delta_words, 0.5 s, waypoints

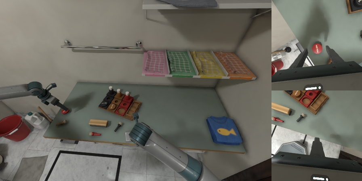R -2 686 313, -3 93 37, 100 0 7, 0. L -594 761 598, 12 97 21, 87 0 -50, 83. Base. Camera 834, -2 71 71, 100 3 0

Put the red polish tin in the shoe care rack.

R right 0 tipaway 0 L right 3 down 44 away 1 cw 1 close 3 B500500500
